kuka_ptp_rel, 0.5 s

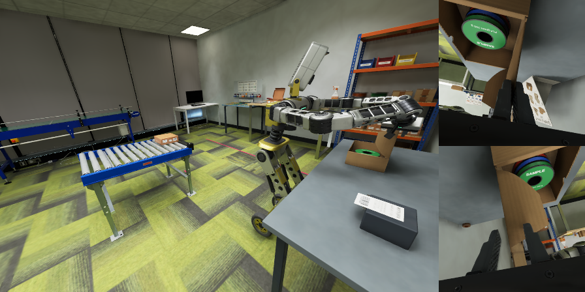R joints 88 29 -77 69 123 -69 -53, 551 -26 1021, 0 76 -64, -100 1 2, 35. L joints 85 46 -77 63 130 -82 -74, 551 205 990, 1 -77 -64, 100 1 0, 5. Torso joints 354. Base. Camera 516 -1115 1282, -70 62 -36, 68 73 -6

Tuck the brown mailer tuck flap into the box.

R: PTP_REL {A1 9.92, A2 5.85, A3 -6.77, A4 12.73, A5 -2.69, A6 5.92, A7 29.02}
L: PTP_REL {A1 -4.25, A2 11.30, A3 1.78, A4 19.63, A5 -3.09, A6 14.76, A7 -3.90}
L: GRIP(0.0)
SET_torso({t1 1.8})
